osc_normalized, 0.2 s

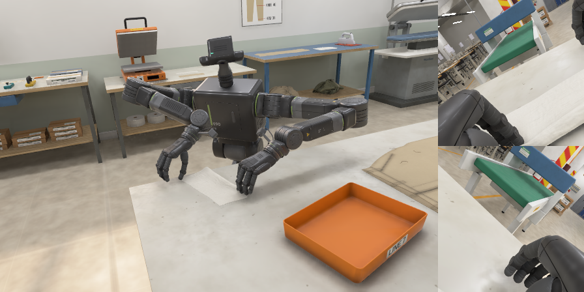R 551 -8 872, 28 -6 -96, 86 -43 27, 40, tips 17 20 124, 21 75 126, 4 75 125, -13 75 122, -27 77 109. L 542 244 871, 25 -30 -92, -81 45 -37, 0, tips 14 -36 125, 21 -51 126, 4 -51 126, -13 -47 122, -27 -48 109. Camera 1380 584 1407, -83 -40 -39, -42 91 -6

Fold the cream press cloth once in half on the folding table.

[-0.003, -0.003, 0.000, 0.000, 0.000, 0.000, 0.07, -0.017, -0.012, 0.001, 0.000, 0.000, 0.000, 0.000, 0.000, 0.000, 0.000, 0.000, 0.000, 0.000, 0.000, 0.000, 0.000, 0.000, 0.000, 0.000, 0.000, 0.000, 1.00, 0.000, 0.000, 0.000, 0.000, 0.000, 0.000, 0.000, 0.000, 0.000, 0.000, 0.000, 0.000, 0.000, 0.000, 0.000]
